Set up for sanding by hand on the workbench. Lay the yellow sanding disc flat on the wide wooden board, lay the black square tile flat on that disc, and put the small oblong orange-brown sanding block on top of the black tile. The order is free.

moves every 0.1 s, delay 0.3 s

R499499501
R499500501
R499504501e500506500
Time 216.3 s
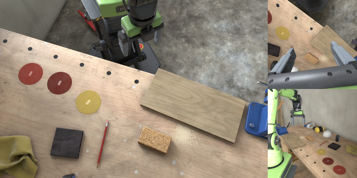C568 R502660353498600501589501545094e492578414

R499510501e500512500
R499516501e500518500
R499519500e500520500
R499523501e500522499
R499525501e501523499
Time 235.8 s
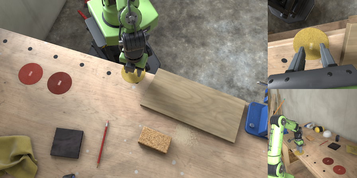C568 R496727362499600501595501469040e488631417

R488481491498500500500
R483483483497499501504
R477489473494498501500
R472495465492498502500
R470498462490498502500
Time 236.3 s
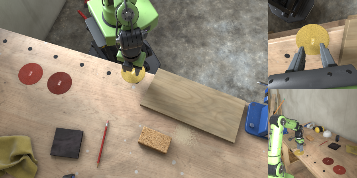C568 R492721360499600499595500469044e486630418

R470498462490497502503
R470497462489497502500
R470497462489497503500
R471498462490497503500
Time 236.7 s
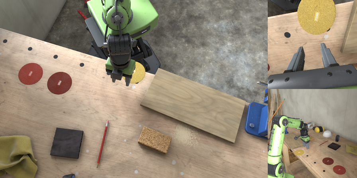C568 R481719345497599488596499472047e484633412

R472498461490498502503
R472497461489498502500
R471496461489497502500
R472496461489497502500
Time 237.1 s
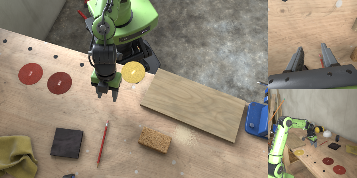C568 R469718328494596474597500477050e481637404

R472497460489497502500
R472497460489497502500
R471497460489498502504
R471496461489498502500
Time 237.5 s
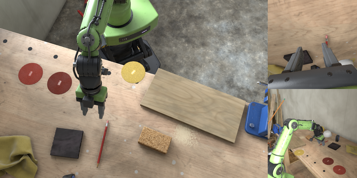C568 R457716312493591459598499481050e475644396

R472497461489497503505
R472497461489497503500
R474498462490497502500
R479502466492498501500
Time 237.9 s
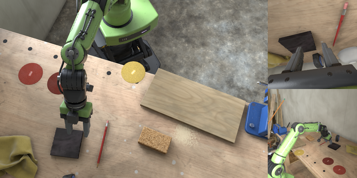C568 R444715295491584446599500484055e466654387

R485507470494499501500
R492510477
R497510484
R500506492
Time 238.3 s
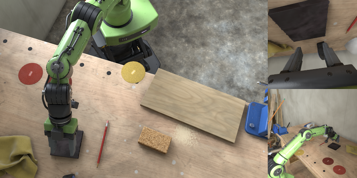C568 R434716279491577437599502488055e457670379

hold
hold
hold
hold
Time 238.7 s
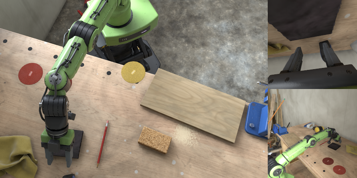C568 R433720273491576435599502488055e454680376

hold
R501498502
hold
hold
hold
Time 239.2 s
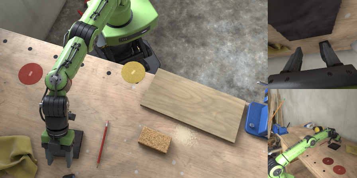C568 R433720273491575435599502488055e454679376

R501500501
R501501502
R501502502
R500503502499500500500
R500504502
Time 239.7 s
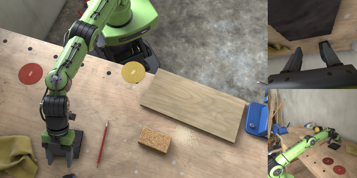C568 R433721274491576435599502488055e455679376

R500504502
R501504502
R501504501
R501503501
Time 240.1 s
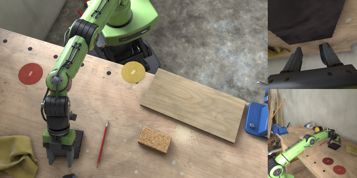C568 R433723274491575435599502488055e455678376

hold
R500499502
hold
hold
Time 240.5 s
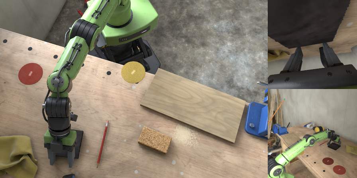C568 R433725274491575435599502488055e456678376

hold
R501499504
R502500508
R503499512501501500500
R504498516502502500500
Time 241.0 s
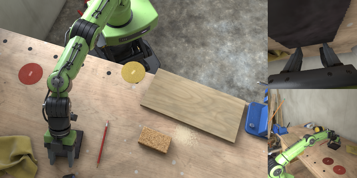C568 R433725274491575435599502488055e456676376

R504499518503503500500
R505499519503503499500
R505499520503503499500
R505499520504502499500
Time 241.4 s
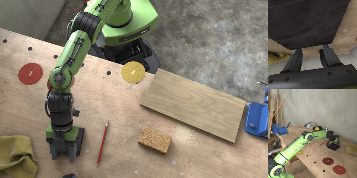C568 R435725280489577437599502486055e460668379

R505499520504503500500
R505499520504503500500
R506499521504502499500
R506499521504502499500
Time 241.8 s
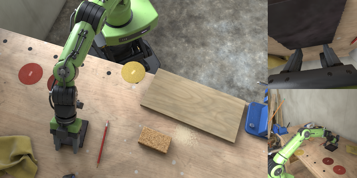C568 R437725288488580441598502482055e464660383

R507500520504502499500
R507500519504502499500
R506500519504502499500
R506500520504502499500
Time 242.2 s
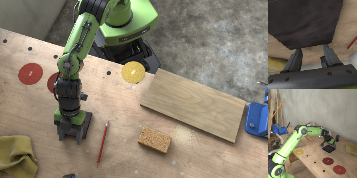C568 R439725296487583446598502479055e468654386

R506499520505502499500
R507499520505501499500
R507499519504501499500
R507499519504501499500
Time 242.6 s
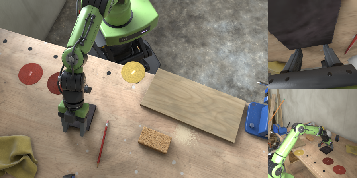C568 R442726304486586451597502476055e470650390

R507499519504500499500
R508499520504500499500
R507499520504500499500
R507500519504500499500
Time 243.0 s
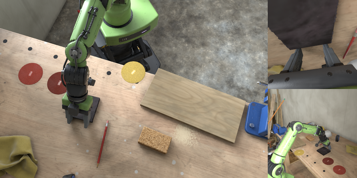C568 R445726312487589457597502475055e472646394

R507500519504500499500
R507500519504500499500
R507499519504500499500
R507499519504500499500
